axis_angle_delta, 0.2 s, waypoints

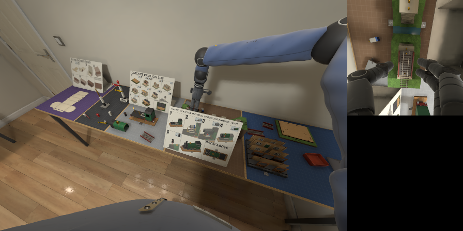R 783 -16 161, 0 0 -100, -99 14 0, 58, tips 0 -41 176, 15 40 178, -15 40 178. Base. Camera 137 13 749, 66 14 -74, 20 -98 0

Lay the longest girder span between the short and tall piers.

position: -0.2 -9.2 3.0; rotation: 0.21 -0.97 -0.09 0.3; gripper: 7.0; thumb: 0.0 -0.6 0.0; index: 0.0 0.6 0.0; middle: 0.0 0.6 0.0
base: 0.0 0.1 0.1
